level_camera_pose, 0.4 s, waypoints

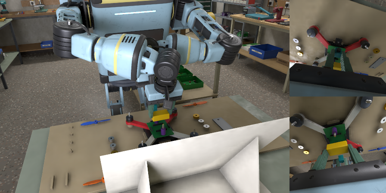R 37 415 692, -9 94 33, -96 0 -27, 59. L 15 423 767, 7 97 -25, 96 0 27, 19. Base. Camera 525, -2 45 89, 100 4 0
R509604423491594533404500473059 L504606442507597475596500527019 B500500500

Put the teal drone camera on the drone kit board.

R473605421491594533404500473048 L539606451507597475596500527009
